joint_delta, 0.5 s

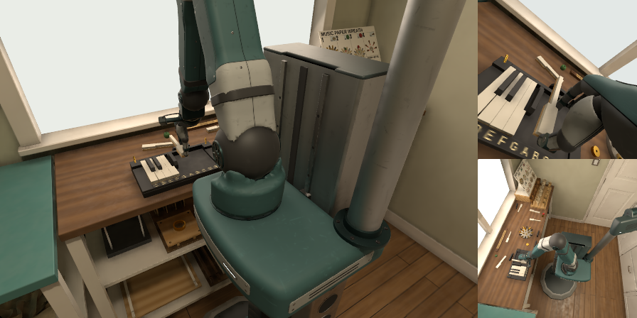R joints 96 18 140 -15 5, 36 -417 117, 5 1 -100, -16 -99 -1, 32, tips 15 14 124, 15 76 126, 7 44 63. Torso joints 648. Base. Camera 286 355 574, -43 -73 -54, -86 51 0

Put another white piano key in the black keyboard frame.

R498528498475501484t501514498i501488498m500500500
